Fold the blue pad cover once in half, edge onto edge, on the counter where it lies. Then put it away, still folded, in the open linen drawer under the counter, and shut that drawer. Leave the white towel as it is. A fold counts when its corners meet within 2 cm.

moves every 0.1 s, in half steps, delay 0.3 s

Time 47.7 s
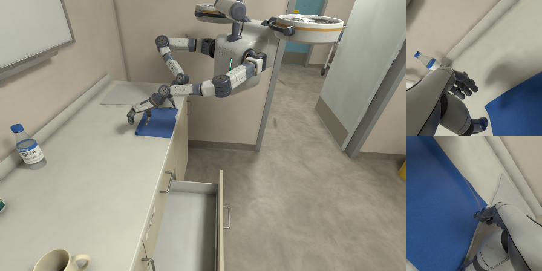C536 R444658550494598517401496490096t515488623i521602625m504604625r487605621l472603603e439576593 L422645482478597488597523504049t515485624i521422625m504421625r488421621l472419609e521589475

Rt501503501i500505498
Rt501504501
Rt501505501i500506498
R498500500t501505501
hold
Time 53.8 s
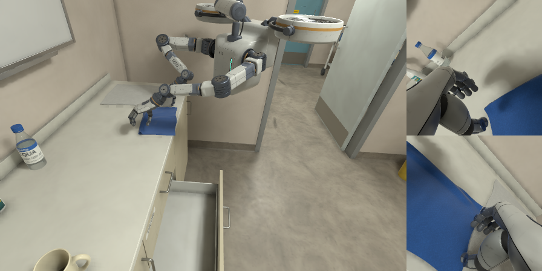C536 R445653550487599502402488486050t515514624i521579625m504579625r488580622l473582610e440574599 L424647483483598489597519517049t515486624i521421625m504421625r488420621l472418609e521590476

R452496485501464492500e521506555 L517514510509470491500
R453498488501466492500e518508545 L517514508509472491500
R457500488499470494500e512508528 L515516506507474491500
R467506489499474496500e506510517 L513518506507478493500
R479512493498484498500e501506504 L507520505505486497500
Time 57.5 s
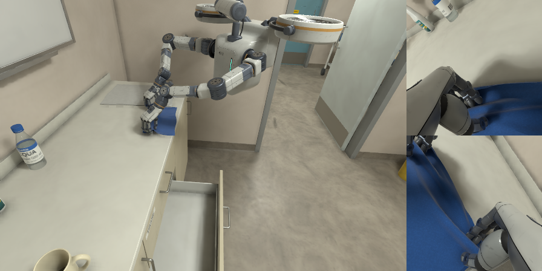C536 R425658543498600499422498438019t515516624i521549625m504550626r487547622l472557610e446578621 L432659488498600499580502559022t515485624i521449626m504446625r488448622l472448609e517596483

Rt505536484m501490495 Lt500492500m500499500
Rt505536484 Lt501476497i499507497m500502499
Rt504536484 Lt503462490i498514493m501506497
Rt505537483 Lt504457483i497518490m501510495
R500498502 L500500498t504463483m501510495
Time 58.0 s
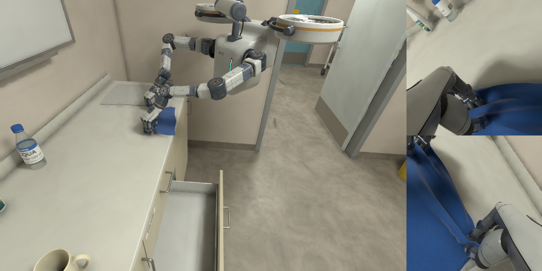C536 R425658544498600499422498438000t515530623i520544623m506546624r488547622l472549609e446578621 L432659488498600499580502559016t515484624i521454624m504452625r488453622l472451609e517596483

R502492502 L502494498t504463483
R504480501t504537482 L506482497t504463483
R510468501 L510468497t504462482
R520456503 L518456500t504462482
R526448502 L528446502
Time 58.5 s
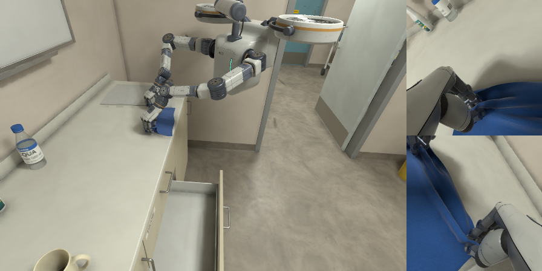C536 R425657544499600499422498438000t515531623i521545624m505546625r488547622l472549609e446578621 L432659488499600499580501559000t516470623i521456623m504456623r488453622l472451609e517596482

R536438501 L536436501t504462482
R545432498 L544430500
R552436491498498498500 L550434491e531462462
R557442482495494495500m501489494 L555440479498498498500
R557454469493492493500 L557452467498496498500
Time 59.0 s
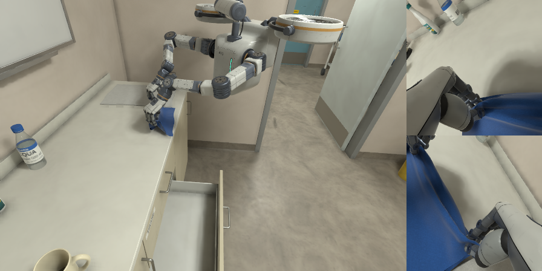C536 R431644544498600498422498438000t515532623i521546624m505546625r488547622l472549609e448575626 L438646488498600499580502560000t516469624i521455624m504456623r488453622l472451609e522590475

R559462456493490491500 L554460457500496498500
R558476441489488488500e476478452 L550472442500496498500
R556486431486486486500m502490494 L548484430498494498500
R555494423486484484500 L547490422498492500500
R556498419486482484500 L545494419498492500500e560490476
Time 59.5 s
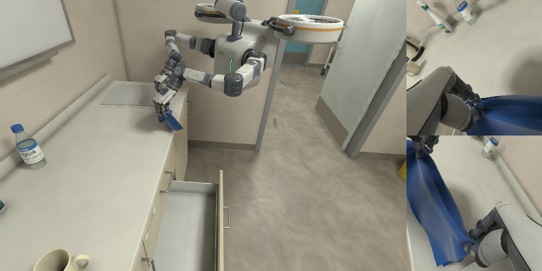C536 R446630537503600494425498434000t515532623i521546624m503546625r488547622l472549609e447572623 L452631481498600498579502561000t516469624i521455624m504456623r488453622l472451609e534582464

R556500419484482486500 L544496417498494500500
R556500417482482485500 L544496415498492500500
R556498417482482483500 L546496415498492498500
R556500417482482483500e493508430 L546496415498492498500
R557502423484482484500e497512433 L547498424498492500500
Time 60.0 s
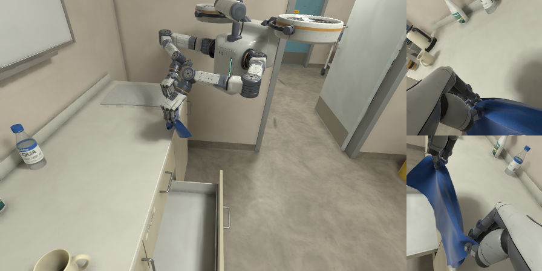C536 R461628519516597484434498425000t515532623i521546624m503546625r488547622l472549609e441569606 L464629463499600497575503566000t516469624i521455624m504456623r488453622l472451609e550580457

R562504430484480484500 L552500430498492500500
R567506439484480482500 L557502441498494500500
R569510451484480482500 L559506452500494500500
R576514462485478480500 L563510464502494498500
R580516473487476480500 L568512475502494498500
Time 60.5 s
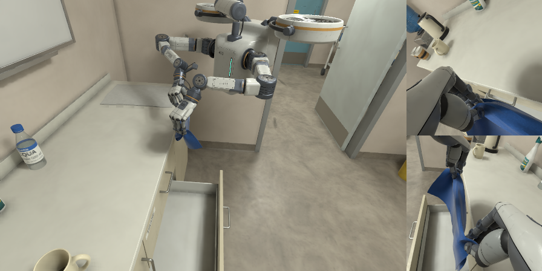C536 R479628495536589474449495414000t515533623i521546624m503546625r488547622l472549609e439573587 L478628439500600495570503572000t516469624i521455624m504456623r488453622l472451609e564580455

R585518483487474480500 L573514484502496498500
R588520488487474478500 L576518490502496498500
R582520491489476478500 L570518493505496497500
R574518494490478483500 L561514494505496497500
R561516496492482485500 L551512495
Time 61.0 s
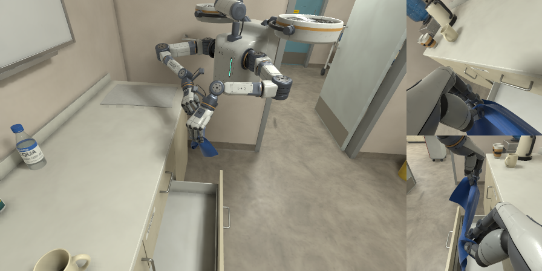C536 R499630485555579473465492407000t516533623i521547625m503546625r488547622l472549609e442584576 L494630430501600496566502575000t516469624i521455624m504456623r488453622l472451609e580580456

R549514497493486489500 L539510497502498500500
R534510499495490491500 L527506498
R522508501497494494500 L519504496500498498500
R510506501
R504502501498498500500
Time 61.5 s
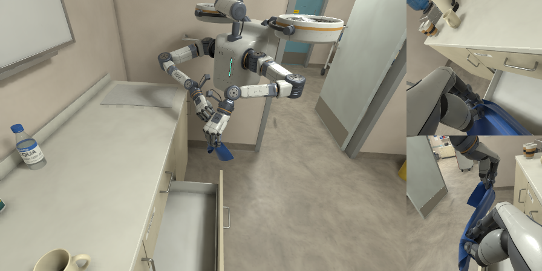C536 R520634483573565480484488402000t516533623i521547625m503546625r488547622l472549609e446594568 L512634429503600499564498577000t516469624i521455624m504456623r488453622l472451609e594579460

hold
hold
hold
hold
hold
